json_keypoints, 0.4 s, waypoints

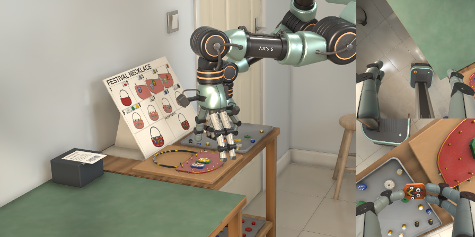R 303 -399 43, 5 1 -100, 99 15 5, 37, tips 0 -29 130, 12 25 131, -12 25 130. L 614 134 243, 0 0 -100, 0 -100 0, 126, tips 0 75 145, 12 -74 147, -12 -74 147. Base. Camera 1195 1283 699, -38 -88 -29, -91 41 -4
{"right": {"points": [297.8, -400.5, 162.8, 275.2, -403.5, 41.6, 331.6, -394.7, 44.3], "thumb": [0.0, -29.0, 130.1], "index": [11.5, 25.3, 131.0], "middle": [-11.5, 25.4, 130.5]}, "left": {"points": [614.6, 134.2, 363.3, 614.4, 61.4, 243.2, 614.3, 207.5, 243.5], "thumb": [0.0, 75.1, 145.4], "index": [11.5, -74.1, 146.5], "middle": [-11.5, -74.1, 146.5]}, "base": [0.0, 0.0, 0.000]}

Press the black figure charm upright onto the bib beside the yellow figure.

{"right": {"points": [362.5, -342.4, 162.1, 352.4, -334.4, 40.9, 386.5, -359.6, 43.9], "thumb": [0.0, -25.8, 128.9], "index": [11.5, 22.8, 129.6], "middle": [-11.5, 24.2, 130.1]}, "left": {"points": [614.5, 134.2, 363.4, 614.3, 61.3, 243.3, 614.2, 207.4, 243.4]}, "base": [-0.2, -0.1, 0.000]}
